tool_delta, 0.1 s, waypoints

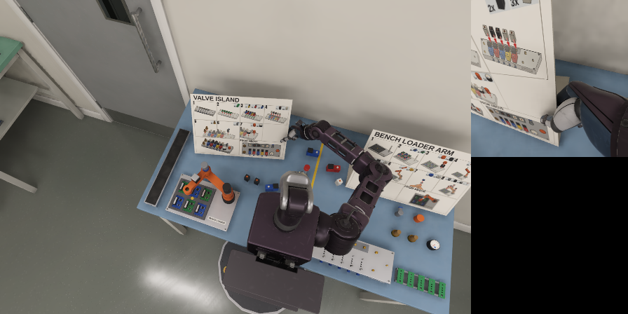R 170 1160 604, -74 61 -29, 7 50 87, 0, tips 12 31 104, 18 41 105, 5 41 105, -9 36 47, -18 35 43. Base. Camera 2076, -3 91 41, 100 3 0

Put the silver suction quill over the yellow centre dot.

R500497502502499499500t504524488i498488494m499489493r501499501l500500500 B500500500
